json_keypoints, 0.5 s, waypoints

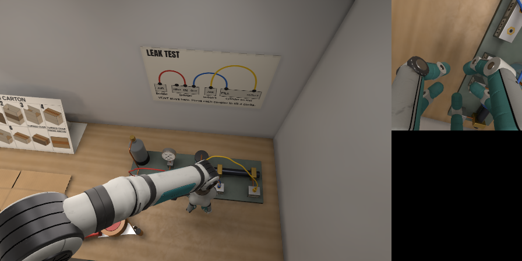R 557 -317 195, -3 3 -100, 95 -31 -4, 42, tips 0 -29 147, 28 -9 146, 17 24 146, -17 24 147, -28 -9 147. Base. Camera 337 -389 1069, 49 19 -85, 37 -93 0
{"arm": {"points": [561.0, -320.5, 315.0, 527.4, -306.9, 196.4, 586.8, -326.1, 193.9], "thumb": [0.0, -29.1, 146.8], "index": [27.7, -9.2, 146.2], "middle": [17.1, 23.5, 146.5], "ring": [-17.3, 23.9, 146.9], "little": [-27.9, -9.3, 146.6]}, "base": [0.0, 0.0, 0.000]}

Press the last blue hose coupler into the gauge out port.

{"arm": {"points": [516.4, -182.0, 231.6, 460.5, -134.0, 132.0, 504.9, -170.8, 108.7], "thumb": [0.0, -29.8, 146.4], "index": [27.8, -9.3, 146.2], "middle": [17.3, 24.2, 147.1], "ring": [-17.0, 23.7, 146.8], "little": [-27.8, -9.4, 147.1]}, "base": [0.1, -0.2, 0.000]}
